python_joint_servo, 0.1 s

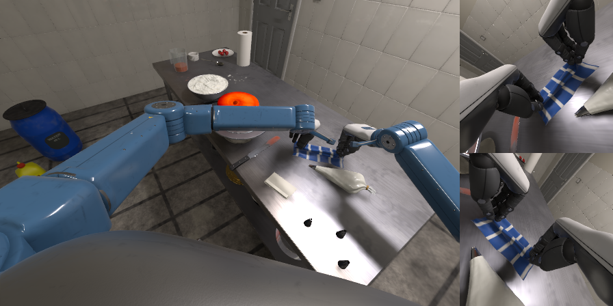R joints 31 47 -29 107 40 -68 21, 779 -340 50, 11 -1 -99, 97 21 10, 0, tips 20 57 177, 29 73 179, 5 70 177, -18 70 173, -39 73 155. L joints 73 11 -87 88 35 -67 61, 789 -170 46, 10 0 -99, -92 39 -10, 0, tips 21 -58 177, 30 -75 180, 6 -70 178, -18 -70 172, -39 -73 155. Torso joints 381. Camera 135 15 652, 65 16 -75, 23 -97 0
right.servo_j([0.538, 0.828, -0.502, 1.865, 0.697, -1.187, 0.374])
right.gripper.move(0.000)
right.move_thumb(0.020, 0.057, 0.177)
right.move_index(0.029, 0.073, 0.179)
right.move_middle(0.005, 0.070, 0.177)
right.move_ring(-0.018, 0.070, 0.173)
right.move_little(-0.039, 0.073, 0.155)
left.servo_j([1.267, 0.200, -1.517, 1.533, 0.615, -1.161, 1.062])
left.gripper.move(0.000)
left.move_thumb(0.021, -0.058, 0.177)
left.move_index(0.030, -0.075, 0.180)
left.move_middle(0.006, -0.070, 0.178)
left.move_ring(-0.018, -0.070, 0.172)
left.move_little(-0.039, -0.073, 0.155)
torso.move(0.381)

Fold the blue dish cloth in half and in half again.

right.servo_j([0.505, 0.835, -0.501, 1.876, 0.685, -1.166, 0.382])
right.move_thumb(0.024, 0.085, 0.166)
right.move_index(0.028, 0.056, 0.172)
right.move_middle(0.007, 0.063, 0.174)
right.move_ring(-0.018, 0.071, 0.173)
left.servo_j([1.249, 0.202, -1.523, 1.540, 0.593, -1.159, 1.075])
left.move_thumb(0.024, -0.084, 0.167)
left.move_index(0.028, -0.058, 0.173)
left.move_middle(0.007, -0.063, 0.175)
left.move_ring(-0.018, -0.071, 0.172)
